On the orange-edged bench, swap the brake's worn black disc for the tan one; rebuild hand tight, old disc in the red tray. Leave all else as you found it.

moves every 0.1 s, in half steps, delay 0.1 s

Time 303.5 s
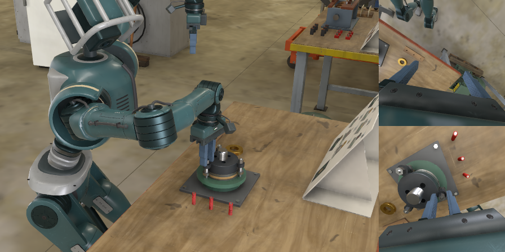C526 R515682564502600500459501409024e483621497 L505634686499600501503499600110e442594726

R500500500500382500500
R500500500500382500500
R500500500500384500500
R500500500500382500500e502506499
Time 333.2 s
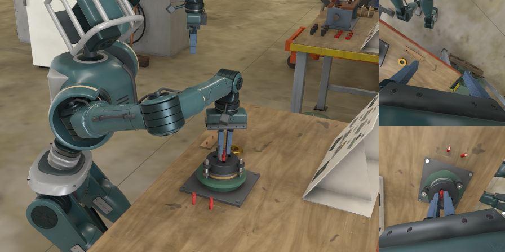C526 R527675566501600498400501492010e486615504 L505634686499600501503499600110e442594726

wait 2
R500502497
R502504496
R502506496
hold
R500504500
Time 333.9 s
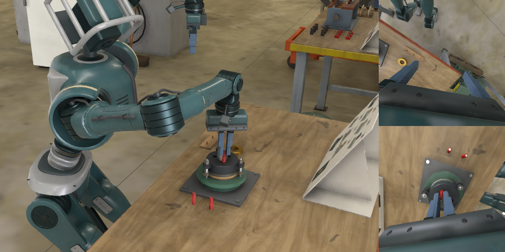C526 R527676566501600498400501492010e486616503 L505634686499600501503499600110e442594726

R499504498
R499504498
R502504499
R502506499
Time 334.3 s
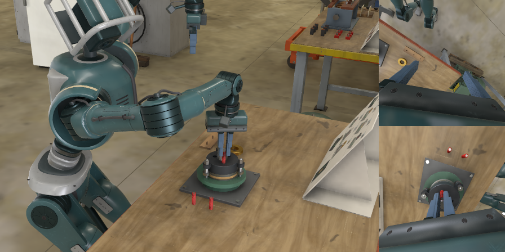C526 R527676566501600498400501492010e486616503 L505634686499600501503499600110e442594726

R502506499
hold
R499502498
hold
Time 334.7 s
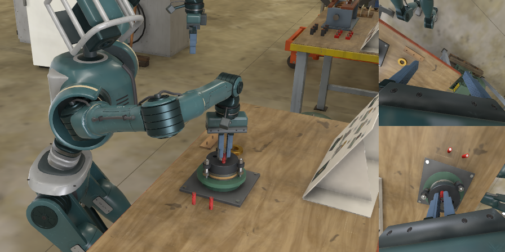C526 R527677566501600498400501492010e486616503 L505634686499600501503499600110e442594726

hold
R502512499
R502524499
R500526500
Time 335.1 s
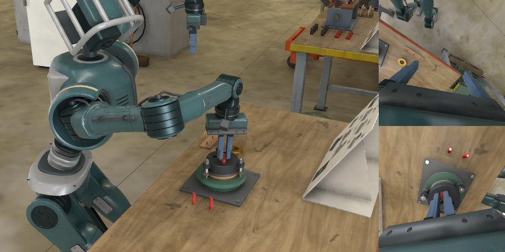C526 R527680565501600498400501492010e487618503 L505634686499600501503499600110e442594726

R500518500
R500512500
R500508500
R500506500
